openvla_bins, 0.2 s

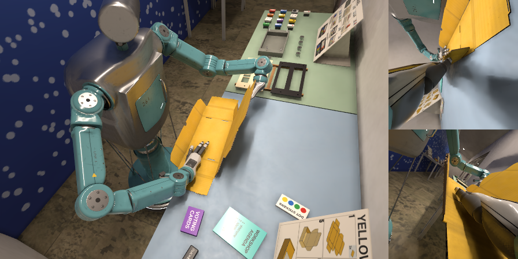R 7 157 1006, 17 30 94, 46 -87 19, 30, tips 55 104 74, 27 144 97, 5 155 100. L 295 -79 1047, 34 92 20, 85 -39 34, 28, tips 55 -104 74, 25 -142 98, 5 -150 106. Base. Camera 1590, -11 -65 -75

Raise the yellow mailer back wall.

128 128 128 128 128 128 41 128 128 128 128 128 128 128 128 128 124 125 125 128 138 126 78 128 128 128 128 128 128 128 128 128 128 128 128
